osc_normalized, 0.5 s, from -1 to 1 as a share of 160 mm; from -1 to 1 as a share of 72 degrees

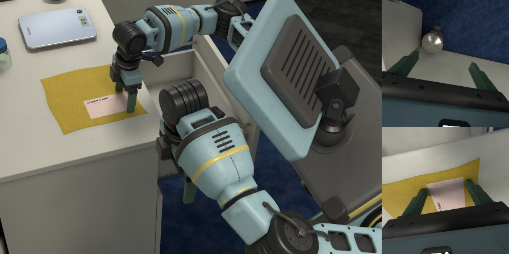R 421 -542 834, 7 0 -100, -4 100 0, 85. L 465 -41 1069, 0 0 -100, 0 100 0, 110. Camera 813 730 2064, -30 -64 -71, -93 37 6

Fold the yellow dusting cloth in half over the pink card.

[-0.068, -0.408, 0.153, 0.006, 0.017, -0.270, 0.19, 0.000, 0.000, 0.000, 0.000, 0.000, 0.000, -1.00]
